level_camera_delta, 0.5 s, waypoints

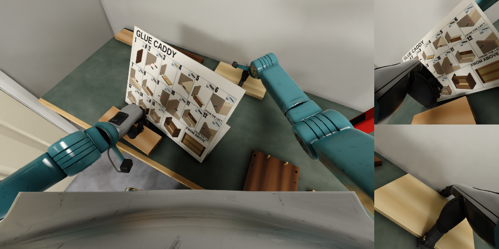R 255 572 543, -19 98 10, 47 0 88, 96, tips 15 -19 119, 21 114 119, 4 114 119. L -132 452 243, 19 94 28, -30 33 -89, 0, tips 21 -44 80, 18 -48 124, 6 -43 75. Base. Head 0 62. Camera 1384, 0 88 47, 100 0 0

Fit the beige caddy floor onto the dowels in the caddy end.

R497484495500500500500t501538505i499473506m500488502 L500500500t500500500i500500500m500501500 B500500500
